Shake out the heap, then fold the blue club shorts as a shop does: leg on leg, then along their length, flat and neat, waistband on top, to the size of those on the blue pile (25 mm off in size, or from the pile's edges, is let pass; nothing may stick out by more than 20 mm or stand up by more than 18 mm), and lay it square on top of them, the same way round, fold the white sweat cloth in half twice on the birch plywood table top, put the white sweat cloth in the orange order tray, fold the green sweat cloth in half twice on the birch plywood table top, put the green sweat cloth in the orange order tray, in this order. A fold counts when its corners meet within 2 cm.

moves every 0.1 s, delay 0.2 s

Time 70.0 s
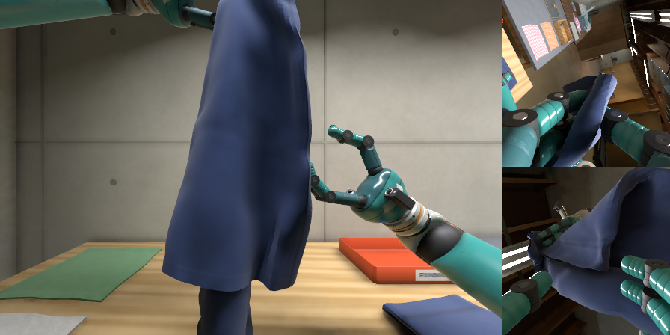C500 R529492326423436499436576492059t500461646i512538647m488538647e582543254 L497431325598517492513407465000t500511646i512495647m488496647e409466278 E500500

R497500500503501502500
hold
hold
hold
R496497500
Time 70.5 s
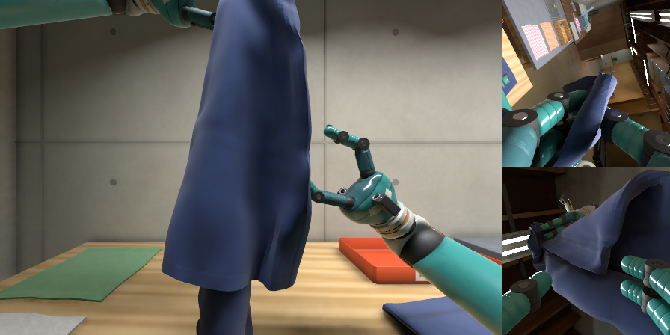C500 R527492326426433497433574498059t500461646i512538647m488538647e578543255 L497431325598517492513407465000t500511646i512495647m488496647e409466278 E500500

R491493499
R485488498
R481485499
R480484499
R481484500
R481483500
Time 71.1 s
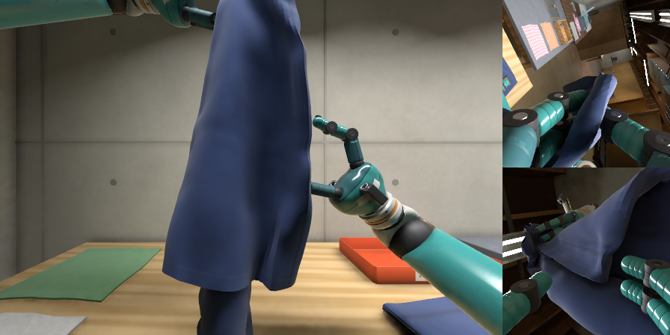C500 R520486326426433497433574497059t500461646i512538647m488538647e575543256 L497431325598517492513407465000t500511646i512495647m488496647e409466278 E500500

R482483500
R485487499
R489490499
R495495500
hold
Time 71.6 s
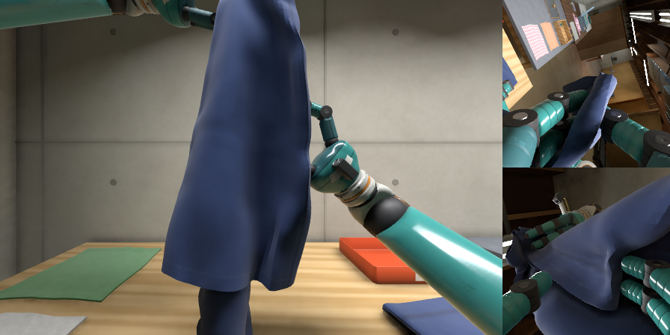C500 R511478326426433497433574497059t500461646i512538647m488538647e572541259 L497431325598517492513407465000t500511646i512495647m488496647e409466278 E500500

hold
hold
hold
R499501499t500492500i500507500m500507500
R499503499t500487500i500513500m500513500
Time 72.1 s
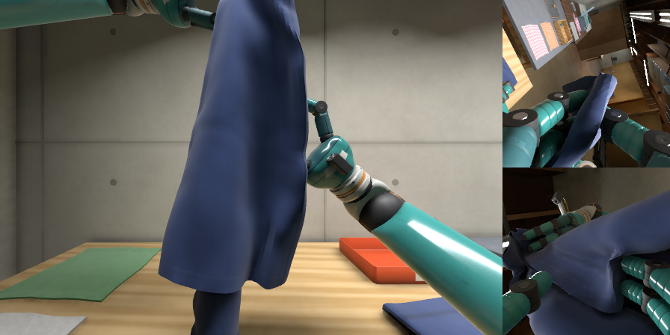C500 R510477326426433497433574497059t500461646i512538647m488538647e571541259 L497431325598517492513407465000t500511646i512495647m488496647e409466278 E500500

R498503499
R498502499500499499500
R497500499
R497499499500500500500
R497498499
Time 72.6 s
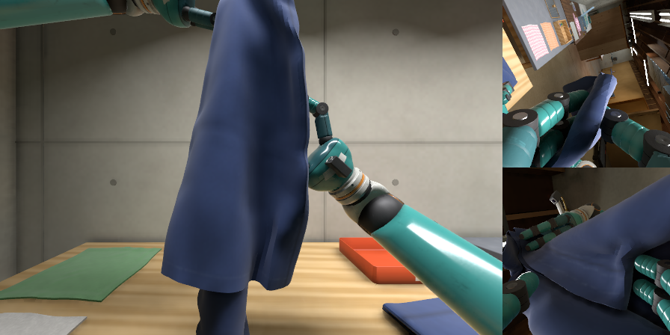C500 R510478325425434497434575497084t500449646i512550647m488550647e571541259 L497431325598517492513407465000t500511646i512495647m488496647e409466278 E500500

R497498499
R497496499
R497494499
R497494499
R498496499
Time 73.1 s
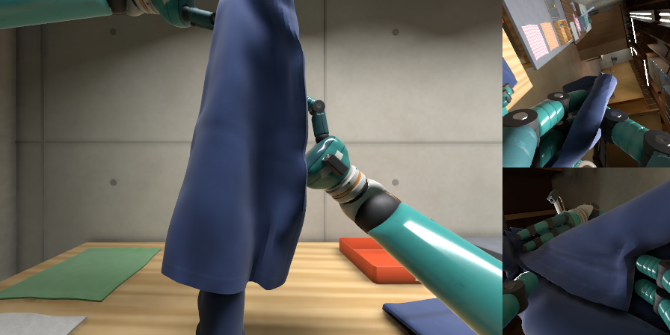C500 R508477325425433497434575497085t500449646i512551647m488551647e571541259 L497431325598517492513407465000t500511646i512495647m488496647e409466278 E500500

R499498499
hold
hold
hold
hold
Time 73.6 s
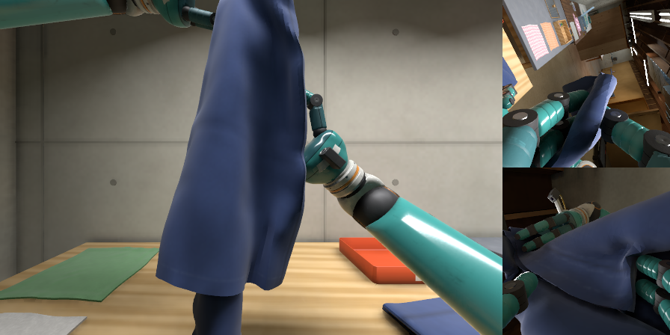C500 R507476324425434497434575497085t500449646i512551647m488551647e570541259 L497431325598517492513407465000t500511646i512495647m488496647e409466278 E500500

R499500500
R497501500
R495502500
R494502500
R494501500
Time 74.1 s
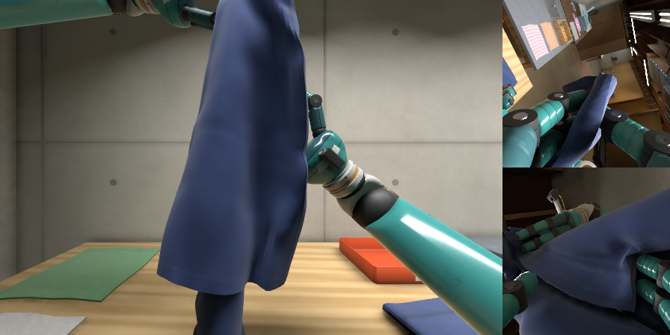C500 R506476324425433497434575497085t500449646i512551647m488551647e570541259 L497431325598517492513407465000t500511646i512495647m488496647e409466278 E500500

R494500500
R495499500
R495497500
R495496499
R495495499
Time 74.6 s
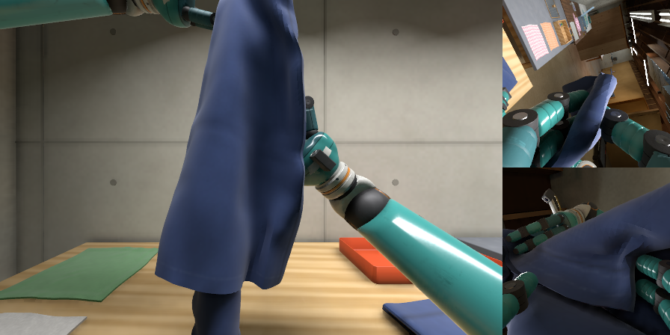C500 R503476325425434497434575497085t500449646i512551647m488551647e568541259 L497431325598517492513407465000t500511646i512495647m488496647e409466278 E500500

R496495500
R498496500
R499498500
hold
hold
